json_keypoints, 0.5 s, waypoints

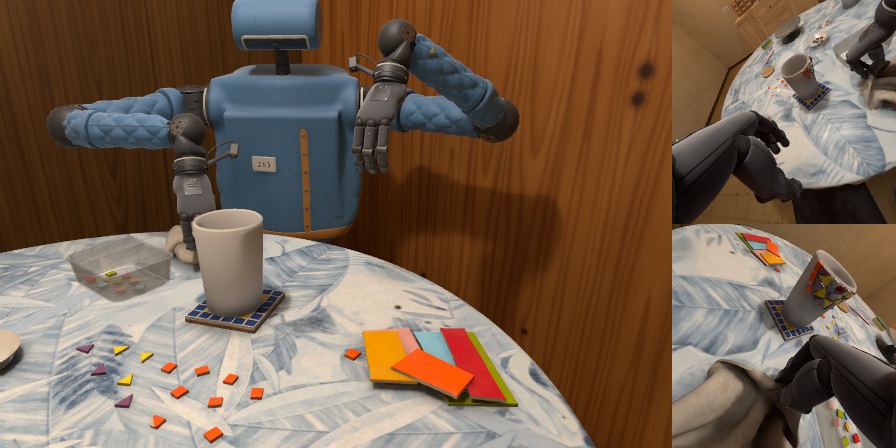R 533 -92 808, -16 -6 -98, 93 33 -17, 0, tips 16 35 124, 24 50 125, 6 51 125, -13 48 121. L 501 229 973, -16 6 -99, -93 34 17, 50, tips 17 -14 124, 27 -80 125, 6 -80 125, -16 -80 121. Camera 1354 215 1140, -94 -6 -33, -6 100 0
{"right": {"points": [552.4, -85.6, 926.3, 523.5, -95.6, 809.9, 542.0, -89.0, 806.4], "thumb": [15.9, 34.8, 124.1], "index": [23.7, 50.3, 124.9], "middle": [5.6, 50.8, 125.3], "ring": [-12.6, 47.7, 120.8]}, "left": {"points": [519.9, 222.2, 1091.7, 468.3, 241.2, 979.4, 533.1, 217.5, 967.5], "thumb": [17.1, -13.6, 124.0], "index": [26.6, -80.2, 124.9], "middle": [5.6, -79.8, 124.6], "ring": [-15.6, -80.4, 120.9]}}

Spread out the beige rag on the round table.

{"right": {"points": [549.2, -70.7, 1031.0, 520.4, -78.9, 914.3, 539.4, -73.9, 911.0], "thumb": [21.6, 71.5, 106.4], "index": [21.8, 28.4, 114.2], "middle": [5.6, 39.1, 119.2], "ring": [-12.1, 47.3, 120.5]}, "left": {"points": [519.8, 241.6, 1092.8, 468.6, 241.0, 978.7, 535.2, 220.7, 970.5], "thumb": [17.1, -13.9, 124.0], "index": [26.6, -80.3, 124.1], "middle": [5.6, -79.3, 124.8], "ring": [-15.9, -80.7, 120.9]}}
